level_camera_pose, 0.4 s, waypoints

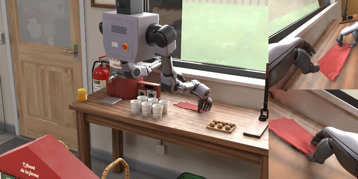R 450 1034 2623, -16 97 17, 53 -6 85, 41, tips 15 19 123, 23 76 126, 5 76 125, -13 76 121, -34 77 109. L 318 921 2790, 21 96 -18, -94 14 -31, 44, tips 15 -17 124, 23 -76 125, 5 -76 125, -13 -77 122, -34 -77 109. Base. Camera 1850, 0 32 95, 100 1 0
R612758906484597517553494585041t500500500i500500500m500500500r500500500l500500500 L579730948521596482406514469044t500500500i500500500m500500500r500500500l500500500 B500500500

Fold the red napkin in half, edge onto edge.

R611759904483597516553495585059t500486501i500505499m500506501r500506500l499505500 L579730947520596481406514469044
